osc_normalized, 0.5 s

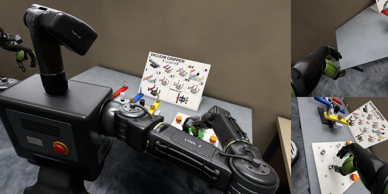R 289 -420 77, 0 0 -100, 83 55 0, 32, tips 15 24 124, 24 70 125, 7 71 125, -10 40 66, -22 39 59. L 326 421 266, 0 0 -100, -100 0 0, 42, tips 15 -19 124, 23 -76 125, 6 -76 125, -10 -40 66, -21 -39 59. Base. Camera -358 -343 660, 83 18 -53, 25 -97 6

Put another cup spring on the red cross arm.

[-0.051, -0.069, -0.097, 0.000, 0.000, 0.000, 0.34, 0.000, 0.000, 0.000, 0.000, 0.000, 0.000, 0.000, 0.000, 0.000, 0.000, 0.000, 0.000, 0.000, 0.000, 0.000, 0.001, 0.000, 0.000, 0.000, 0.000, 0.000, 0.11, 0.000, 0.000, 0.000, 0.000, 0.000, 0.000, 0.000, 0.000, 0.000, 0.000, 0.000, 0.000, 0.000, 0.000, 0.000, 0.000, 0.000, 0.000]
